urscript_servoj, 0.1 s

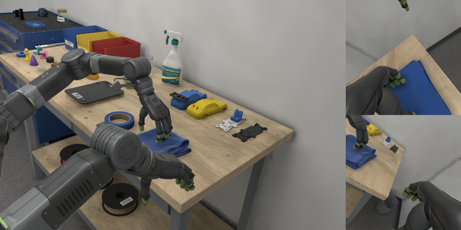R joints 128 34 -86 83 -84 65 -166, 636 -85 105, 11 9 -99, 78 61 14, 80, tips 15 -1 124, 21 94 126, 4 94 125, -13 95 121, -28 96 107. L joints -39 127 72 91 112 -68 -3, 578 244 51, -6 5 -100, -77 63 8, 70, tips 15 -3 124, 21 -86 125, 4 -91 125, -13 -91 122, -28 -89 109. Torso joints 116. Camera 632 -619 595, 1 88 -47, 100 3 8
servoj([2.2422, 0.5968, -1.4994, 1.4416, -1.4603, 1.1309, -2.8899]) # right
rq_move(43) # right
set_thumb([0.015, -0.001, 0.124]) # right
set_index([0.021, 0.094, 0.126]) # right
set_middle([0.004, 0.094, 0.125]) # right
set_ring([-0.013, 0.095, 0.121]) # right
set_little([-0.028, 0.096, 0.107]) # right
servoj([-0.6772, 2.2197, 1.2631, 1.5882, 1.9533, -1.1861, -0.0477]) # left
rq_move(69) # left
set_thumb([0.015, -0.003, 0.124]) # left
set_index([0.021, -0.086, 0.125]) # left
set_middle([0.004, -0.091, 0.125]) # left
set_ring([-0.013, -0.091, 0.122]) # left
set_little([-0.028, -0.089, 0.109]) # left
set_torso([0.116])

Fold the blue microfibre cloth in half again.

rq_move(44) # right
set_index([0.021, 0.094, 0.125]) # right
set_ring([-0.013, 0.094, 0.121]) # right
servoj([-0.6769, 2.2451, 1.2675, 1.5733, 1.9578, -1.1728, -0.0365]) # left
rq_move(124) # left
set_thumb([0.015, -0.015, 0.124]) # left
set_index([0.021, -0.074, 0.126]) # left
set_middle([0.004, -0.079, 0.125]) # left
set_ring([-0.013, -0.079, 0.122]) # left
set_little([-0.028, -0.076, 0.109]) # left
